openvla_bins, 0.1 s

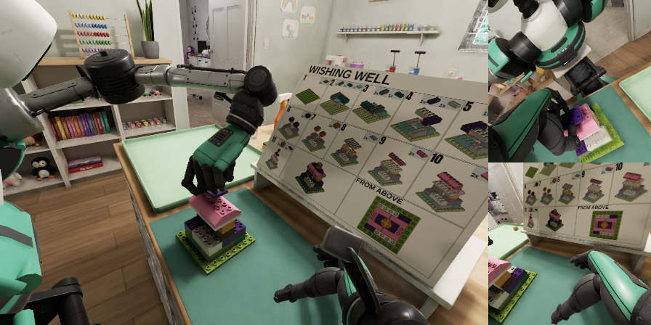R 98 181 364, -51 37 77, 71 -31 63, 96, tips 15 -12 123, 21 106 124, 4 106 125, -13 107 122, -28 104 102. L -66 58 441, -5 88 48, 74 -29 60, 16, tips 17 -25 106, 17 -67 108, 6 -44 65, -10 -41 58, -22 -41 52. Camera 393, 4 -88 -48

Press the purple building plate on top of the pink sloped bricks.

128 128 128 128 128 128 255 128 128 128 128 128 128 128 128 128 128 128 128 128 128 128 129 131 128 128 128 128 31 128 128 128 128 128 128 128 128 128 128 128 128 128 128 128
